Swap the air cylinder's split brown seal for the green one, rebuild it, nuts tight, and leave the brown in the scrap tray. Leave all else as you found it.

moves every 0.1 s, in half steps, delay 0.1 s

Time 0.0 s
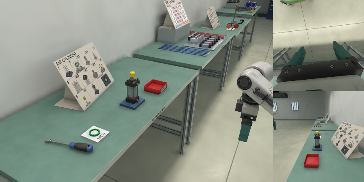C527 R596634430500600500457500410094e641612371

hold
R500496500
R500490500e500492500
R500482500e500482500
R501474502e500474500
R500468500e500468500
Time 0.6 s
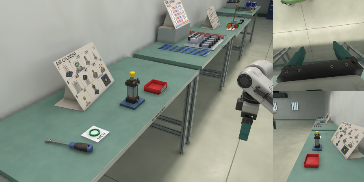C527 R596632430500600500457500410094e641608371

R500458500e500458500
R500452500e500454500
R500442500e498448501
R500446500e498450501
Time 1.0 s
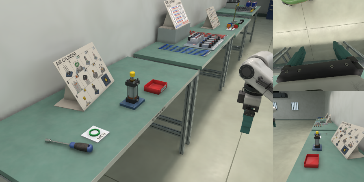C527 R596623430500600500457500410094e641599371

R500450500e500452500
R501456502e500454500
R501456502e500456500
R502452499e500454500
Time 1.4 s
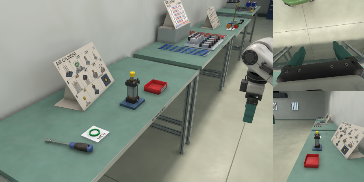C527 R596613430500600500457500410094e641591371

R500458500e500460500
R500458500e500458500
R500460500e503456501
R502456499e502456499
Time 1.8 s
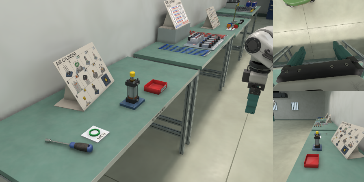C527 R596604430500600500457500410094e641582371

R500456500e500458500
R500454500e501454502
R500454500e500454500
R500452500e500454500
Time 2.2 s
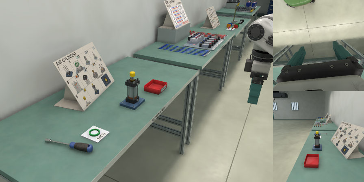C527 R596595430500600500457500410094e641573371

R500452500e498456501
R500456500e500458500
R501458502e500458500
R501454502e500454500
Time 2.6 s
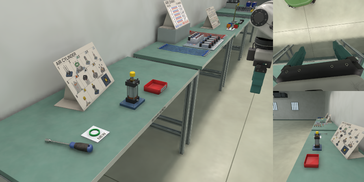C527 R596585430500600500457500410094e641563371

R500452500e500452500
R500454500e502454499
R502454499e502454499
R502454499e502454499
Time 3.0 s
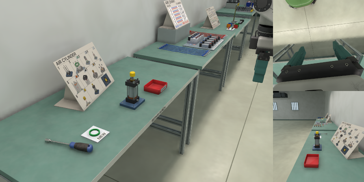C527 R596575430500600500457500410094e641551371

R500456500e500456500
R500458500e500458500
R500460500e500462500
R500466500e502464499
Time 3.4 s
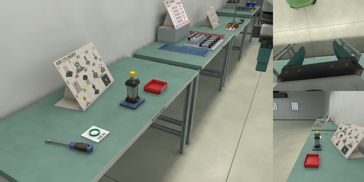C527 R596567430500600500457500410094e641544371

R501474502e502470499
R501484502e502482499
R500490500
hold
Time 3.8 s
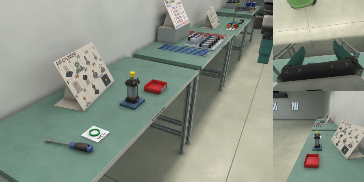C527 R596561430500600500457500410094e641538371

hold
hold
hold
hold
B502502499
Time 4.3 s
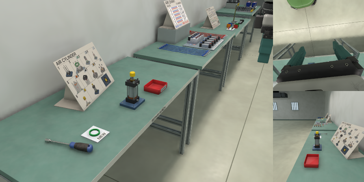C527 R596561430500600500457500410094e641538371

B505507497
B509512495
B514517493
B518522491
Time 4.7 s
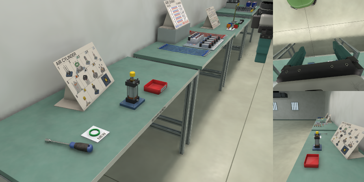C527 R592561430500600500456500410094e635538370

B521526489
B525531487
B528535485
B532539483
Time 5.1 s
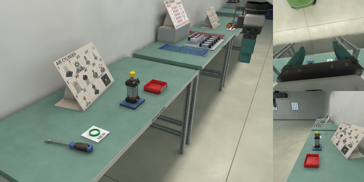C527 R578561429500600500452500412094e618538367

B535543482
B537546481
B539548480
B541550479
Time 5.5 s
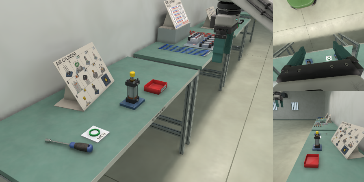C527 R560561429500600500448500414094e599538366

B543552478
R500500500 B544554477
B544554477
B544554477
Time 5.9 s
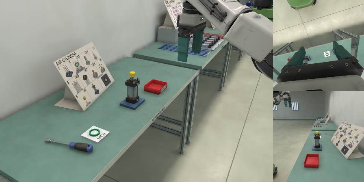C527 R535561430500600500443500418094e569538365

B544554477
B543553477
B542551478
B540549479
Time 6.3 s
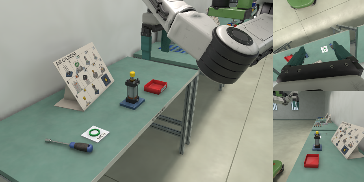C527 R508561434500600500437500422094e539538366

B538547480
B536545482
B534542483
B531538484
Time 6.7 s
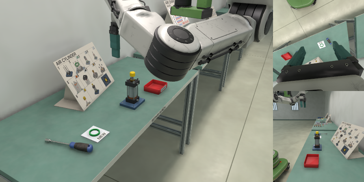C527 R486561438500600500432500426094e512538368

B527533486
B523529487
B520525489
B516520492
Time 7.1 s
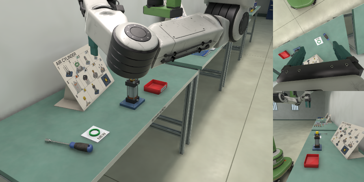C527 R470561442500600500429500429094e492538371

B512515494
B508510496
hold
hold
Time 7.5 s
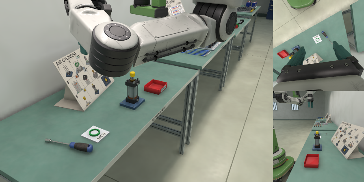C527 R462561444500600500428500431094e483538373

hold
hold
hold
hold
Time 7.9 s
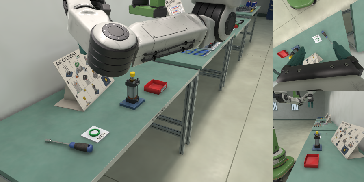C527 R462561444500600500428500431094e483538373

hold
R501502502
R503504505501502497500
R506508508502504495500
R508514511503506494500
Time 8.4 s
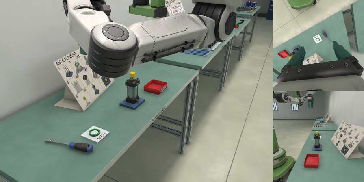C527 R463562445502600501427502432094e483539373

R510518515503508494500e497510504
R514522518504510491500e497508506
R518526520505510488500e497514506
R519530526507512487500e493522513
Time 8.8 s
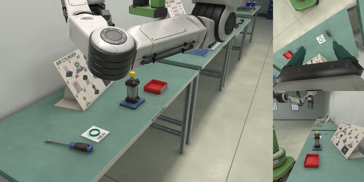C527 R465566448507600503423507436094e482541374

R522534529508514485500e492526515
R525538534509516484500e492528515
R528542540512518484500e494528514
R531546545514518484500e496536514
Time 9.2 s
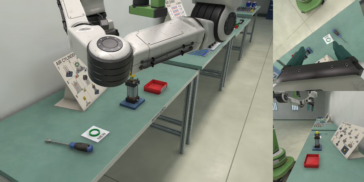C527 R469573455518598507419519445094e481546377

R531550549517520484500e497540515
R527554556520520487500e498544517
R520554559524518494500e501542515
R509552559526516502500e504538512
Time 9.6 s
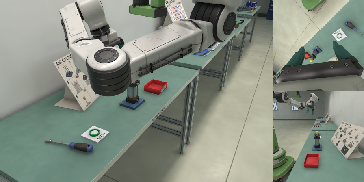C527 R475584465530594516414534461094e480554380

R496548556527514508500e506534508
R484542554528512514500e509534504
R470538554528510523500e508526502
R456532553529508532500e512526496
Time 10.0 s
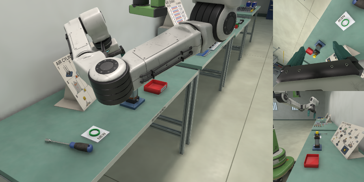C527 R474594477525591531409534476094e481561382

R442524549530508539500e513524495
R430516544529508546500e516524492
R420508541528506553500e518522491
R412496535527506558500e518520491
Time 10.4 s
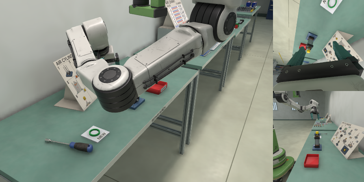C527 R459599489498586551401505488094e484567382

R405484530525508564500e518520491
R400472524522508570500e518520488
R400460517519508574500e519518490
R404448511515508578500
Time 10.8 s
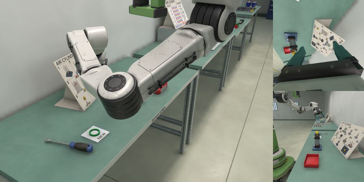C527 R442596494469571563406466492094e486570381

R409436503512508582500
R418426499508508587500
R427418491502508589500e524522490
R441410486500508593500e525524491
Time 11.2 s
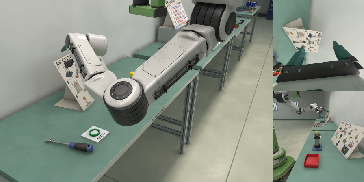C527 R424583495440539570440420494094e490574379

R455406483495506596500
R472406481491504598500
R490406481487504600500
R507412478486502601500
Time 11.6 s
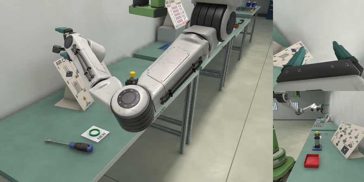C527 R416564492431498573504400501094e494577376

R521418475485500599500
R531424472486498596500
R538430466490496592500
R542438455498496581500
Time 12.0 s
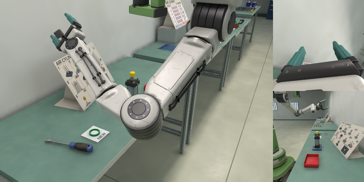C527 R420548487446462575567427511094e500583375

R540438435509496568500e542554516
R533432405524496553500e547562525
R525428378541500535500e550570539
R519426354555506518500e548572552
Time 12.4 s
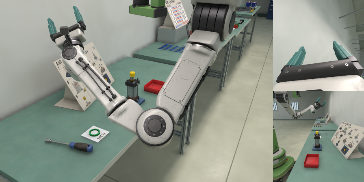C527 R428534471467435568592463510094e509594378

R515430338566514508500e538568563
R516438344568522504500e524558571
R515446372564528505500e505544572
R512452412555532505500e485530569
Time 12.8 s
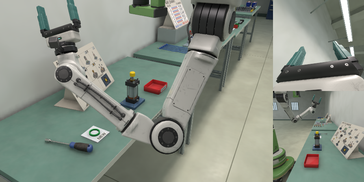C527 R433520437479408533594472481094e517609393

R505458450545534503500e473520564
R501462477538534503500e469510562
R497468490533534503500e468506560
R495474496530534502500e470504559
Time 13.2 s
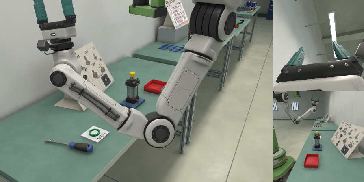C527 R434512431486402513588482456094e513611402

R494478497529534503500e474504557
R494484494529534503500e478504557
R493492495529532503500e484504559
R493498495528532501500e488506558
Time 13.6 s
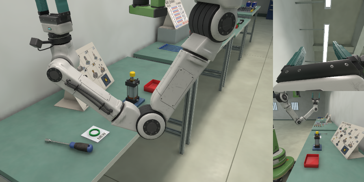C527 R432509429490401496574495433094e507612414

R490504494528532501500e493506558
R487510493528532501500e495506559
R486516494528530501500e499504557
R486522496528530501500e505504556
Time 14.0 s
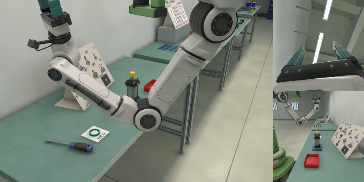C527 R430510428488403479557511419094e505613426

R486528496530530500500e509506554
R487532498530530500500e510506553
R491532496529528503500e512504552
R500526491532528508500e509500552
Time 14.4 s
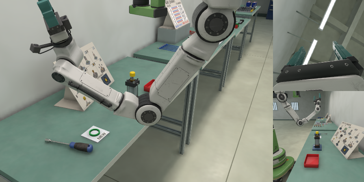C527 R427516428482409463538528412094e507614437

R510520485539528513500e507498551
R523512474544526519500e501494554
R534506462553526526500e498488560
R543506450560524532500e494482565
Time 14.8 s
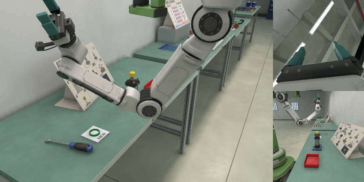C527 R431520422483423438513560421094e508613451

R545514444566522535500e490474571
R537526442572518534500e486464580
R521542446575516530500e482454589
R503556460575516526500e484446597
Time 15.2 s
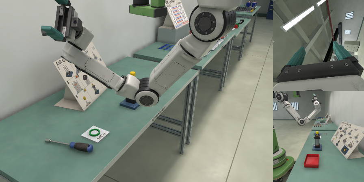C527 R438525411487458410486590460094e506607467

R488566477569514520500e489438599
R475570495562510510500e495432596
R469574510555510505500e501430590
R466576525550510500500e507430585
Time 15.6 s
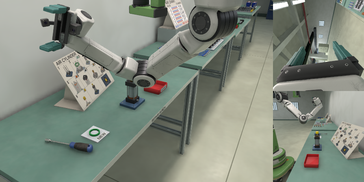C527 R434538408482495402475597499094e505598481

R466580538546510496500e513430579
R468584551542510494500e520430576
R472588562542512494500e526432570
R477590576541512492500e530430565
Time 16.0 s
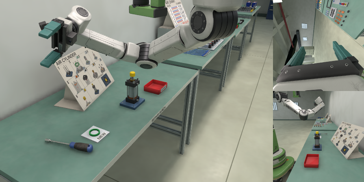C527 R427558419474530408479591535094e509580501

R484590588540512490500e535430561
R491590598539514488500e537430557
R498590607538514486500e542432553
R507588614538514486500e543432547
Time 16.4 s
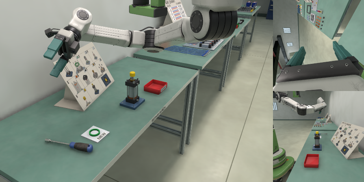C527 R425575436469553421489581558094e515570511

R515582621535514486500e545434542
R524578626534514484500e547436536
R533572630533514485500e546438532
R542566630532514483500e546438527
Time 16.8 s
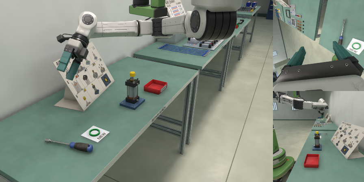C527 R428592461469574440504564577094e524557519

R549560630529514482500e546442523
R555552629527514483500e549444519
R561546626527514483500e544450515
R565540622525514482500e542452511
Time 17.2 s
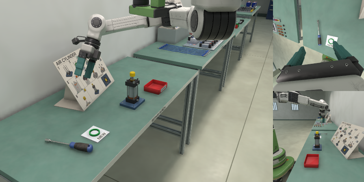C527 R439604489473587459519546587094e534545525

R570536614523512483500e537452510
R572530609521512484500e539452509
R573522602521512484500e540456506
R573516595519512485500e538460503
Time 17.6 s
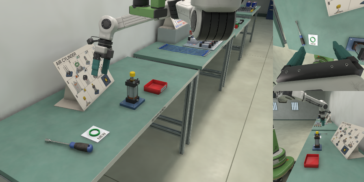C527 R453612512481595476531529590094e543535527

R574514588517510484500e532462501
R570510580513510486500e531464499
R566504573514510488500e527470499
R563506564512508489500e524474498
